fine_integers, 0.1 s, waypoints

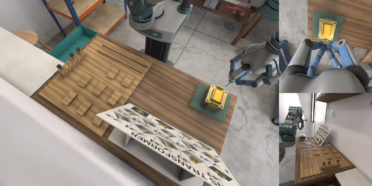R 336 521 186, -1 -1 -100, -56 -83 1, 15, tips 0 -17 157, 17 0 157, 0 17 158, -18 0 157. Base. Camera 758 335 617, -37 -21 -91, -51 86 1
33606,52090,18608,29960,-9202,-65,1507,0,-1684,15681,1654,0,15749,0,1722,15781,-1752,0,15708,0,0,0

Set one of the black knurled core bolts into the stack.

32752,54492,17108,30358,-8125,-72,8,0,-253,14907,-732,100,14272,0,-851,14200,573,0,14382,6,2,8
